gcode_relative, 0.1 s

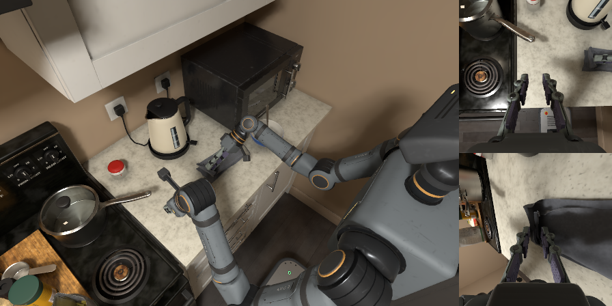R 620 0 952, 24 68 -69, -7 -70 -71, 22. L 534 261 1101, 53 -3 -85, 0 -100 3, 28. Camera 181 463 1816, 38 -50 -78, -76 -65 4

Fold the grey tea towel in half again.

T1 G91 G1 X-0.2 Y-4.1 Z9.5 A-0.6 B-0.2 C0.0 S29.5
